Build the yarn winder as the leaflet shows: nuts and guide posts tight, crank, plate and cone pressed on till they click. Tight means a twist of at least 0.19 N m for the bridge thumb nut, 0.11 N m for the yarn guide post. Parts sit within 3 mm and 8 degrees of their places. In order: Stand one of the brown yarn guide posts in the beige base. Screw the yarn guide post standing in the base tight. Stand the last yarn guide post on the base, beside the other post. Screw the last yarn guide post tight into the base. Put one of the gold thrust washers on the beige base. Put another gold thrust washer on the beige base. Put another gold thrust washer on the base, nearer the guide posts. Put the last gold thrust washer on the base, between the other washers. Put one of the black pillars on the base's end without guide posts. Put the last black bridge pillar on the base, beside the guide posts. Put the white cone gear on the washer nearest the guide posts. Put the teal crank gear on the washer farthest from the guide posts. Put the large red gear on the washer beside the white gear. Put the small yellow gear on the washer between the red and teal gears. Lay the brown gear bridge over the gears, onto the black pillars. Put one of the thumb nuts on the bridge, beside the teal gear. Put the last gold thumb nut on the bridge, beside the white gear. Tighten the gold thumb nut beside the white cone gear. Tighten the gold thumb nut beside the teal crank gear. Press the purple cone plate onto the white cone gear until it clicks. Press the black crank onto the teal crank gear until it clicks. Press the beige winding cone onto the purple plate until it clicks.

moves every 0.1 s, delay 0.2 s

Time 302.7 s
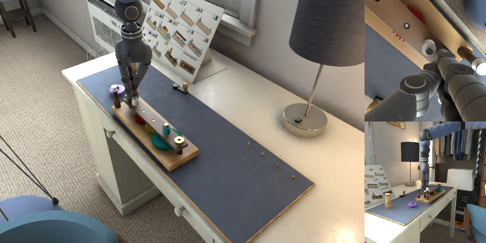C541 R464642452499600501404499529000t500520677i515526691m485526691e484513355

R490505492499545498500t500524484e501511494
R489505494498546498500t500523485e502510497
R488505496498546499500t500524484e502510500
R487505498498546500500t500523485e502510502
R486505499498546500500t500524484e502509505
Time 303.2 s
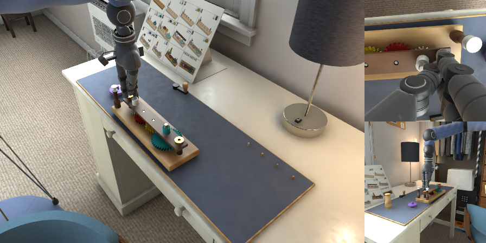C541 R459642447500600501457499590000t500520677i515526691m485526691e484517349

R486505501498545500500t500523485e502508508
R486505503498545500500t500524484
R487505505498545501500t500523485
R488505506498542501500t500524484e503509511
R492505504499527501500t500523485
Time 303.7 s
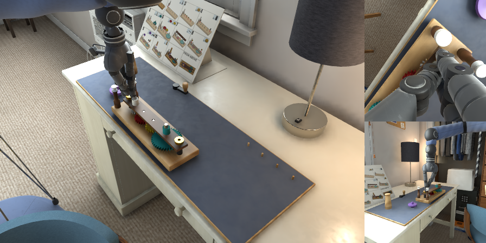C541 R453642447501600501538498593000t500520677i515526691m485526691e485520350

Rt500524484
Rt500523485
Rt500524484
R498504500t500523485
R499500500t500524484e499495503
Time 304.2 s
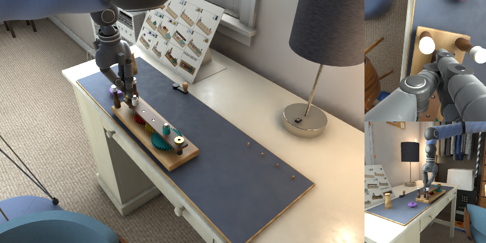C541 R450642449502600501571498570000t500520677i515526691m485526691e485522353

R500497501498499502500t500523485e499488503
R502494500498491501500t500524484e498481502
R503492498499480500500t500523485e497482498
R505494496500469500500t500524484e497489493
R508497495500461500500t500523485e498496490
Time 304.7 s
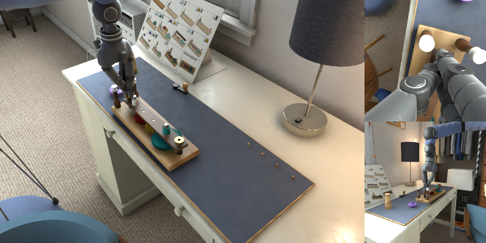C541 R452641449501600500564500577000t500520677i515526691m485526691e485517354

R510499497500457500500t500524484e499498491
R510500499500456500500t500523485e499498494
R510499501499455500500t500524484e499495499
R510499502500456500500t500523485e498495501
R509498504500456500500t500524484e499495501
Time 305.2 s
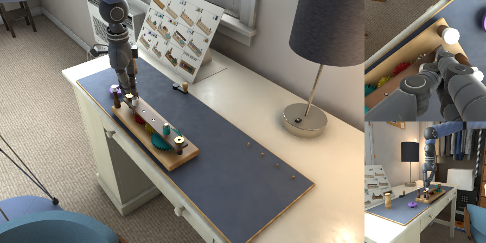C541 R457641447500600500486500599000t500520677i515526691m485526691e483511352

R508499505500456500500t500523485e500497502
R508499508500456499500t500524484e501501504
R507499510500456499500t500523485e501503506
R505499510500456500500t500524484e501501506
R504499511500456500500t500523485e500496510
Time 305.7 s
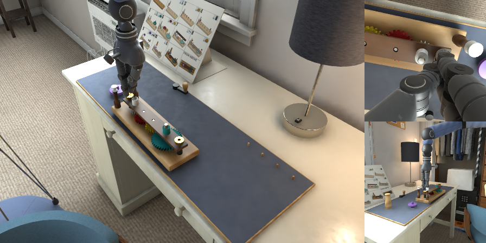C541 R462641449500600500423500563000t500520677i515526691m485526691e483509354

R501498511500456499500t500524484
R499498512500456499500t500523485
R498498512501456500500t500524484e499494511
R496499511500456500500t500523485e499493512
R493499510500456500500t500524484e499493513
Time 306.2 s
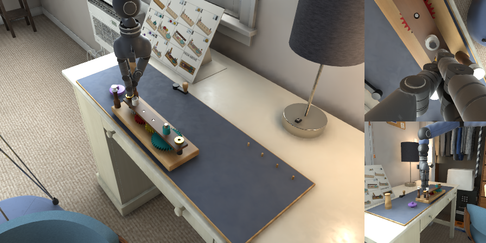C541 R464641455500600500401500486000t500520677i515526691m485526691e483507360

R492499510500456500500t500523485e499493512
R491499509501456500500t500524484e498493511
R490499507501456500500t500523485e498494509
R488499506500456500500t500524484e498493511
R488501504500459500500t500523485e498495511
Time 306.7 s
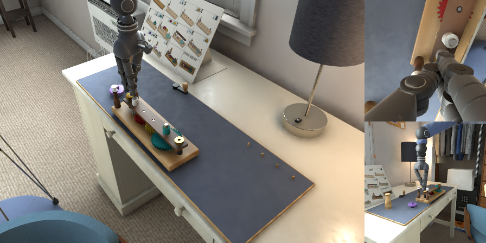C541 R460641461499600500450500413000t500520677i515526691m485526691e482501369

R492504503500474500500t500524484
R498506502501493500500t500523485
R504506500500517500500t500524484
R509505498500534500500t500523485
R510505496500542500500t500524484e504515489
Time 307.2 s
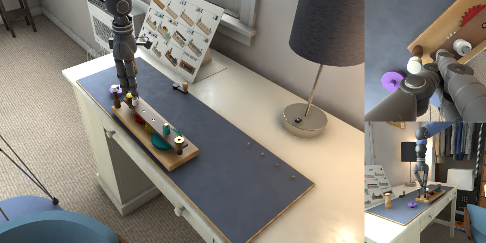C541 R457642462499600500483500401000t500520677i515526691m485526691e481500373

R510505494501544499500t500523485e504515485
R508505492501544499500t500524484e504516482
R507505491501544499500t500523485e503514482
R506505489501544498500t500524484e503515481
R504505488500543498500t500523485e503514482
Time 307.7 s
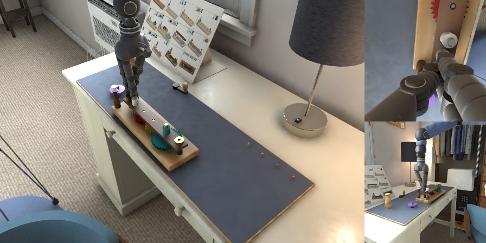C541 R462642459499600500420499440000t500520677i515526691m485526691e483505367

R502505488500543498500t500524484e502512484
R500505487500544498500t500523485e502513482
R497505487500544498500t500524484e502515483
R495505488499543498500t500523485e502512487
R494505489499543499500t500524484e501511490
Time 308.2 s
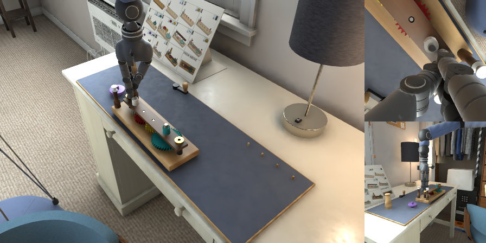C541 R464643453499600501401499516000t500520677i515526691m485526691e484510358

R492505489499544499500t500523485e500504492
R490505490499544499500t500524484e499501498
R489505492498543499500t500523485e501506498
R488505494498543499500t500524484e502510499
R486505495498544499500t500523485e502510501
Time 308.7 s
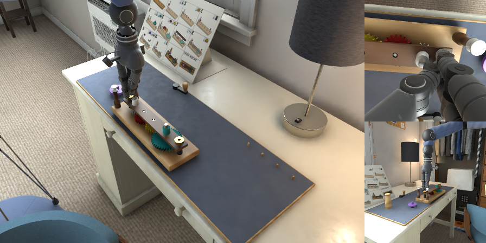C541 R461643448499600502442498581000t500520677i515526691m485526691e483512351

R486505497498544500500t500524484e502509504
R485505499498544500500t500523485e503511505
R485505502498543501500t500524484e503511508
R486505504498543501500t500523485e503509510
R486505505498543501500t500524484e503509511
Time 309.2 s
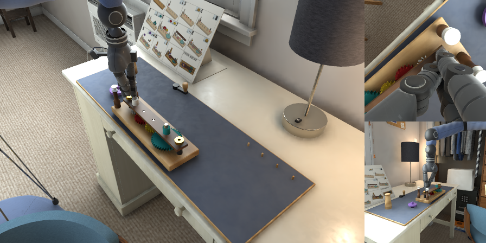C541 R454643446501600502526498597000t500520677i515525691m485526691e484516350

R487505506498541501500t500523485e503509511
R492505505498526502500t500524484
R496505502t500523485
Rt500524484
R498505500499501501500t500523485
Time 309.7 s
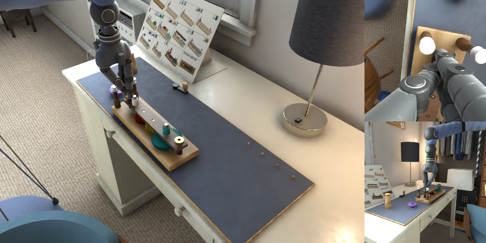C541 R450643449501600501572499570000t500520677i515525691m485526691e485517354

Rt500524484
Rt500523485
R498504500t500524484
R499500501t500523485
R501496501498497502500t500524484
R503494497499482501500t500523485
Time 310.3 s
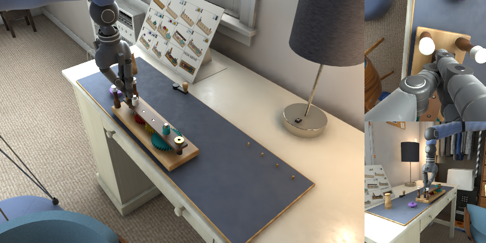C541 R450643449501600501572498569000t500520677i515525691m485526691e485517355

R505493493500465500500t500524484e497493489
R508495493500457500500t500523485e497492490
R510497496499456500500t500524484e499494491
R511499499499456500500t500523485e499497495
R511499501500455500500t500524484e499497495
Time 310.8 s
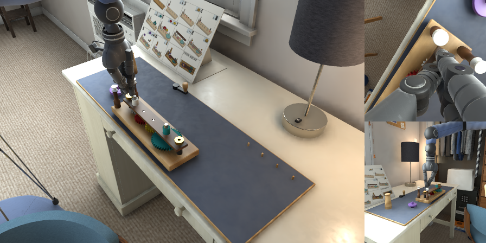C541 R454641447500600500529500596000t500520677i515525691m485526691e484514352

R512499502500455500500t500523485e499496497
R511499504500455499500t500524484e499494501
R509499506500455499500t500523485e499495505
R508499508500455500500t500524484e500496505
R507499510500455500500t500523485e500495508
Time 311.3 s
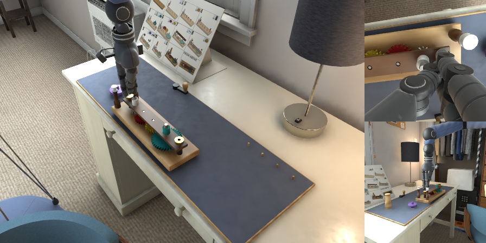C541 R460641447500600500448500585000t500520677i515525691m485526691e483511351

R506499511500455499500t500524484e500494511
R504498512500455499500t500523485e500495511
R502498513500455500500t500524484e499492514
R499499513500455500500t500523485
R498499512500459500500t500524484
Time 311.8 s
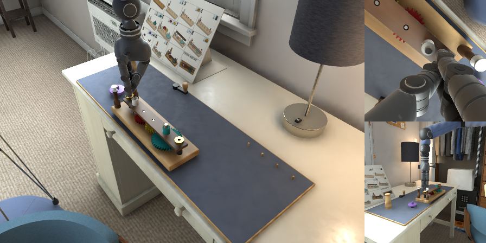C541 R464641453500600500402500518000t500520677i515525691m485526691e483507357

R497503507500474500500t500523485
R498506503t500524484
R499508500t500523485
R499507500t500524484
R499510500501500499500t500523485
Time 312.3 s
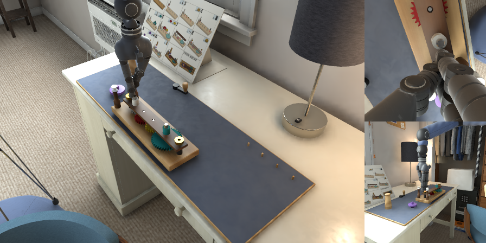C541 R464643457499600500405499470000t500520677i515526691m485526691e483506363

R499513500t500524484
R499515500t500523485e502508503
R499516499500504498500t500524484
R499516495500519497500t500523485
R499516490501536497500t500524484
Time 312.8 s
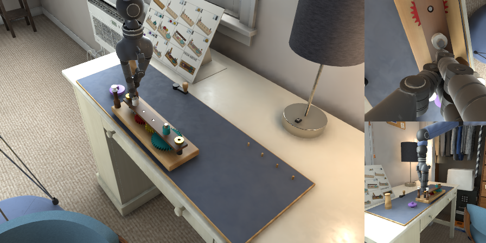C541 R464643457497600499404497471000t500520677i515525691m485526691e483506364

R498516487501544496500t500523485m500489498e503519483
R496516487500543496500t500524484m500487498e502516489
R496516492499528496500t500523485m500489498
Rt500524484
Rt500524485
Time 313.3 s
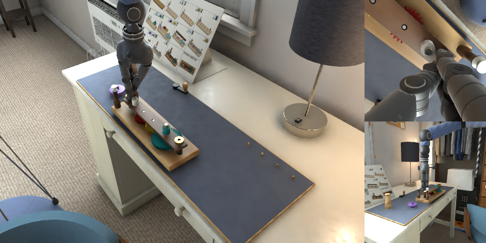C541 R464643452496600502406496533000t500519677i515524691m485526691e483510355

Rt500525484
R497516499498504495500t500524485
R496516497498513495500
R494516495498521496500
R493516494498525496500
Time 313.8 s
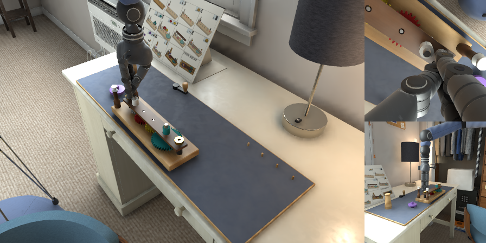C541 R464643451496600501407496537000t500520677i515523691m485527691e483510355

R492516494498525496500t500523486i500491498e503512502
R493516496498517496500t500524484i500490498e502508508
Rt500523485i500490498e502507511
Rt500525484i500489497
Rt500524485i500492499
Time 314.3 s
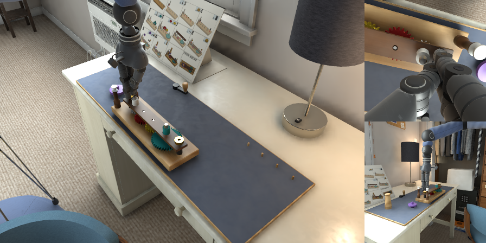C541 R462643449497600502425496566000t500519678i515521691m485526691e483512351

R497515500t500525484i500493499
R497510499t500524485
R497504500t500524485
R497500500t500523485
R496497501t500524485i500492499
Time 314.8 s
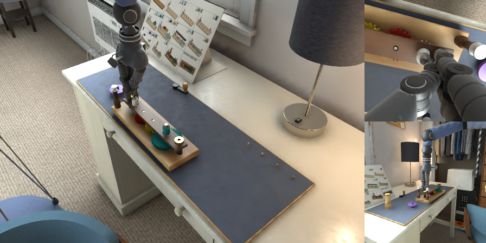C541 R462643449498600501425497566000t500520677i515523691m485525691e483512352

R497493502499498497500t500523485
R498488502500494498500t500524485
R496484505500489499500t500522486
R493482508500487500500t500523485
R494488507499491500500t500522486
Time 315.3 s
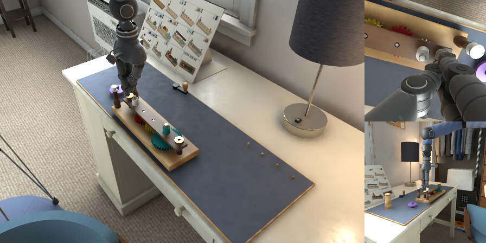C541 R462639449500600501421500561000t500521677i515525691m485526691e483510353

hold
hold
hold
Rt500521486
Rt500522486
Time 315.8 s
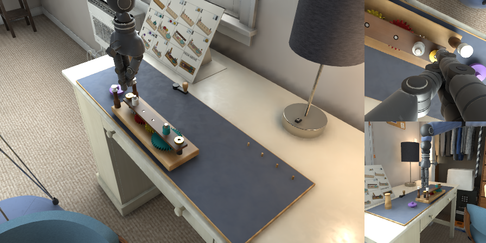C541 R461636451500600500415500553000t500521677i515525691m485526691e482506355

R502502501500491500500e500500500
R508509502500476500500t500523485
R510511505500466500500t500522486
R506508508500463500500e501500509
R500504511501462499500e500496512
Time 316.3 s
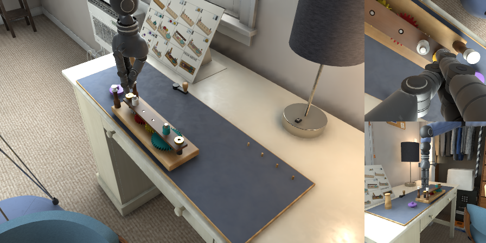C541 R463638452500600500405500532000t500521677i515525691m485526691e483506356

R498502512501462499500e500496512
R497503508500470500500e500499510
R498506504500485500500
R499508501
R499507500
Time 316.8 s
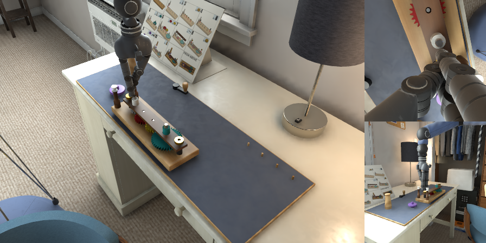C541 R464641457500600500404500471000t500521677i515525691m485526691e483505363

R498509500
R499513500
R499515500
R499517499i500489498
R498518497501509498500i500487498
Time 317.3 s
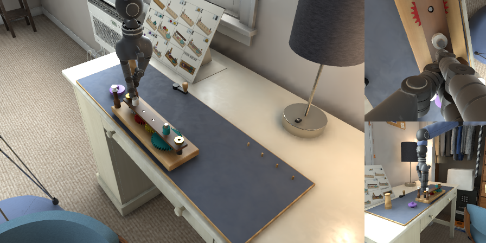C541 R464643457498600499405498470000t500521677i515525691m485526691e483506364

R499517492502524497500t500523485i500485497
R498517489502535496500t500522486i500488498m500488498e503518485
R497517488501539496500t500523485e503517486
R496517491500530496500t500523486i500491499m500488499e503515492
R497517495500516496500t500524485i500493499
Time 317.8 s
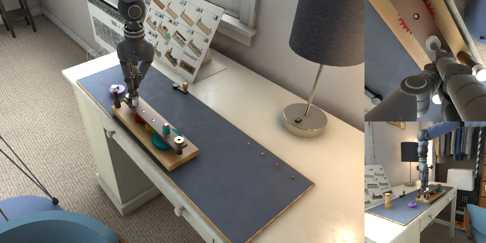C541 R464643454497600500400497505000t500520677i515523691m485527691e483509360

Rt500523485
R496517499i500491498
R496517499i500490498
R495517496499511496500t500524484i500492499
R492516492499529496500t500523485i500493499m500488498
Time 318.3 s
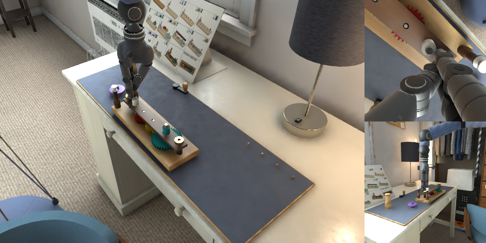C541 R464643452496600501403496524000t500520677i515522691m485526691e484510356

R491516491498532496500t500524484e502513500
R492517495498518496500t500523485m500490499
R493516498t500525484
Rt500524485
Rt500525484
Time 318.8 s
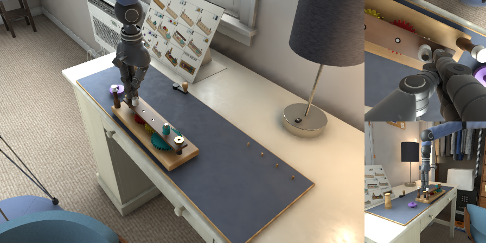C541 R463643450498600502416497555000t500519678i515521691m485525691e483512353

R495513499t500523486
R496507499t500523485
R496502499
R496498500t500523485
R496495500498499498500
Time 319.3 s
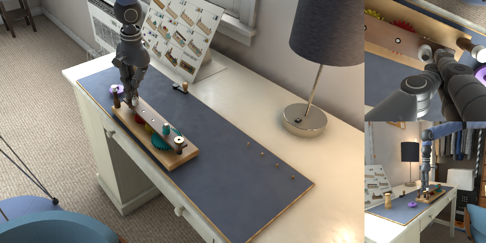C541 R463643450498600502417498555000t500521677i515524691m485525691e483511353

R498491501499496498500t500523485
R497486503500492499500t500522486
R494482506500487500500t500523485
R493484507499488500500t500522486
hold
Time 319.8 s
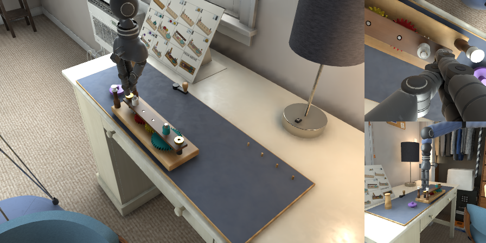C541 R462638451500600501412500548000t500521677i515525691m485526692e483509354

Rt500521486
Rt500522486
Rt500521486
Rt500523485
R498500501t500522486
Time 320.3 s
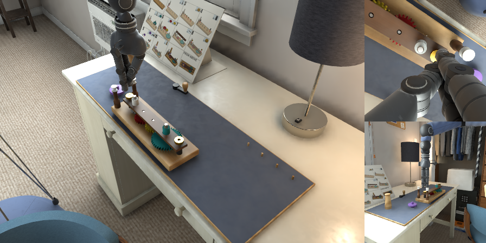C541 R461635452500600500409500540000t500521677i515525691m485526692e482506356

R500507501t500523485
R502514500t500521486e503508499
R501514499t500522486
R499511499t500521486
R498509500t500523485
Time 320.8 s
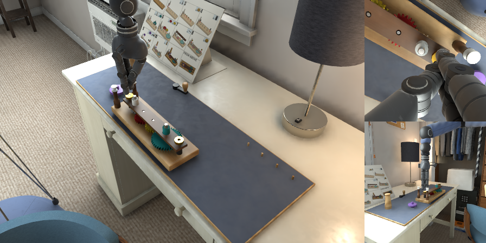C541 R462640452500600500409500541000t500521677i515525691m485526692e483508357

R498509500t500521486
R499510500t500523485
R499513500500500499500t500522486
R499515501t500523485
R499517500499503499500t500521486
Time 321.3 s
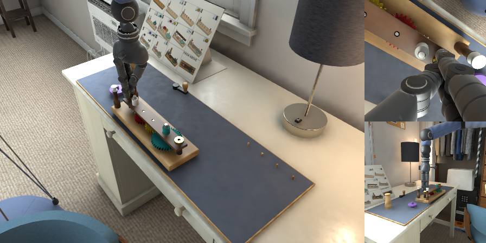C541 R462642452499600501409499540000t500521677i515525691m485526691e484510356

R496517497498519498500t500522486m500488498
R494516494497533497500m500486498e503514503
R495516496497525497500t500523485m500487498e502508508
R497516499498511497500t500522486m500488498e502508509
Rt500523485i500492498m500489499
